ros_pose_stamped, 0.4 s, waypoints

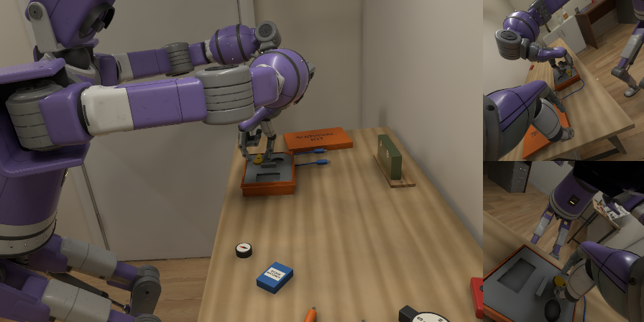R 485 -20 51, 0 0 -100, -96 27 0, 16, tips 15 26 124, 16 69 125, 7 44 72, -10 40 65. L 585 190 92, 0 0 -100, 15 99 0, 22, tips 16 -21 125, 15 -72 126, 7 -43 74, -10 -40 66. Base. Camera 307 -918 451, 14 90 -41, 97 -20 -11
right_pose: {position: {x: 0.4849, y: -0.0197, z: 0.0507}, orientation: {x: 0.603, y: -0.797, z: 0.000, w: 0.001}}
right_gripper: {position: 0.0157}
right_thumb: {thumb_x: 0.0152, thumb_y: 0.0256, thumb_z: 0.1239}
right_index: {index_x: 0.0155, index_y: 0.0690, index_z: 0.1253}
right_middle: {middle_x: 0.0065, middle_y: 0.0435, middle_z: 0.0724}
right_ring: {ring_x: -0.0099, ring_y: 0.0404, ring_z: 0.0650}
left_pose: {position: {x: 0.5846, y: 0.1902, z: 0.0918}, orientation: {x: -0.077, y: -0.997, z: 0.001, w: 0.000}}
left_gripper: {position: 0.0216}
left_thumb: {thumb_x: 0.0155, thumb_y: -0.0210, thumb_z: 0.1247}
left_index: {index_x: 0.0154, index_y: -0.0720, index_z: 0.1257}
left_middle: {middle_x: 0.0066, middle_y: -0.0431, middle_z: 0.0738}
left_ring: {ring_x: -0.0098, ring_y: -0.0402, ring_z: 0.0659}
base: {forward: 0.0000, left: 0.0000, turn_left: 0.000}

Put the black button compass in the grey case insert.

right_pose: {position: {x: 0.4845, y: -0.0189, z: 0.0683}, orientation: {x: 0.598, y: -0.801, z: 0.000, w: 0.000}}
right_gripper: {position: 0.0165}
right_thumb: {thumb_x: 0.0148, thumb_y: 0.0254, thumb_z: 0.1240}
right_index: {index_x: 0.0155, index_y: 0.0686, index_z: 0.1253}
right_middle: {middle_x: 0.0064, middle_y: 0.0439, middle_z: 0.0739}
right_ring: {ring_x: -0.0100, ring_y: 0.0405, ring_z: 0.0658}
left_pose: {position: {x: 0.5848, y: 0.1902, z: 0.0918}, orientation: {x: -0.073, y: -0.997, z: -0.002, w: -0.001}}
left_thumb: {thumb_x: 0.0155, thumb_y: -0.0206, thumb_z: 0.1246}
left_index: {index_x: 0.0154, index_y: -0.0711, index_z: 0.1257}
left_middle: {middle_x: 0.0065, middle_y: -0.0433, middle_z: 0.0739}
left_ring: {ring_x: -0.0098, ring_y: -0.0403, ring_z: 0.0651}
